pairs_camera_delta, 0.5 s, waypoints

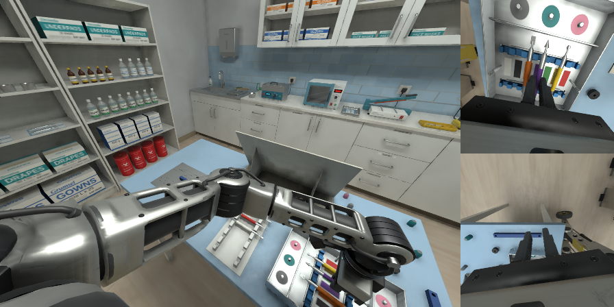R 493 346 170, 0 83 55, -37 51 -77, 22. L 267 324 385, 0 83 55, 63 -43 65, 9. Base. Camera 533, 0 -83 -55

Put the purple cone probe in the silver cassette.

L: position x=-1 y=+25 z=+17 grip=-3 | base forward=+0 left=+0 turn_left=+0.0
